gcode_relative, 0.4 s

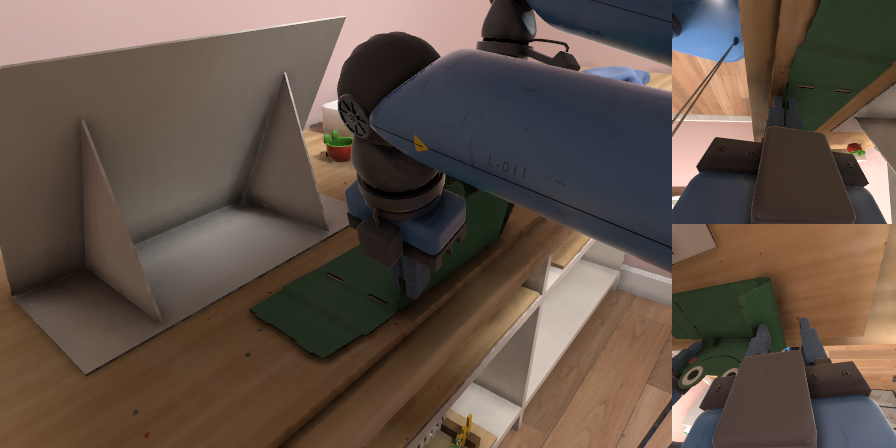R 351 -278 89, 8 19 -98, -37 -91 -21, 44. L 381 -28 49, 2 -37 -93, 94 -32 14, 6. Base. Camera 277 388 333, 36 -81 -46, -92 -38 -4

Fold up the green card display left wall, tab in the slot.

T1 G91 G1 X12.8 Y30.8 Z-16.7 A14.1 B-5.7 C-0.7 S43.7
T2 G91 G1 X4.2 Y-1.8 Z-0.4 A2.8 B6.8 C0.2 S0.4
